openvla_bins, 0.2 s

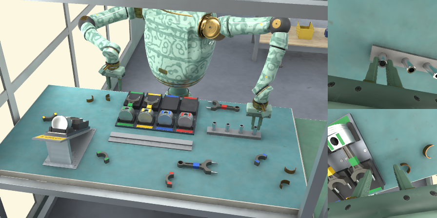R -256 -112 1956, 0 82 57, -94 -19 27, 50. L 440 86 1802, -1 82 57, -99 -10 12, 19. Base. Camera 1152, 1 -82 -57

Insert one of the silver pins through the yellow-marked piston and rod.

128 128 128 128 128 128 116 128 126 127 128 128 128 0 128 128 128
